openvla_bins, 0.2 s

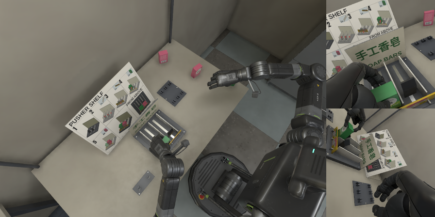R 261 -118 913, -36 11 93, -92 12 -37, 13, tips 15 33 124, 24 61 125, 6 61 125, -10 41 66, -22 39 59. L 2 168 877, 19 9 98, 77 60 -20, 24, tips 15 -25 124, 24 -64 125, 6 -64 125, -10 -43 56, -22 -42 51. Base. Camera 995, 0 -37 -93

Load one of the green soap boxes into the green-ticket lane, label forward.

128 128 128 128 128 128 34 128 128 128 128 128 128 128 128 128 128 128 128 128 128 128 129 133 138 123 134 126 24 128 128 128 128 128 128 128 128 128 128 128 128 128 128 128 128 128 128
